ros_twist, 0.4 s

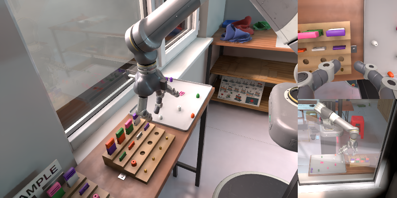R 540 193 109, 0 -5 -100, -17 -98 5, 25, tips 0 -25 176, 30 125 157, 0 23 178, -30 124 157. Camera 271 692 552, 40 -72 -56, -90 -44 -8

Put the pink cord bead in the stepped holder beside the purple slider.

twist: {linear: {x: 0.058, y: -0.201, z: -0.016}, angular: {x: 0.00, y: 0.00, z: 0.00}}
gripper: {position: 0.025}
thumb: {thumb_x: 0.000, thumb_y: 0.000, thumb_z: 0.000}
index: {index_x: 0.000, index_y: 0.000, index_z: 0.000}
middle: {middle_x: 0.000, middle_y: 0.000, middle_z: 0.000}
ring: {ring_x: 0.000, ring_y: 0.000, ring_z: 0.000}
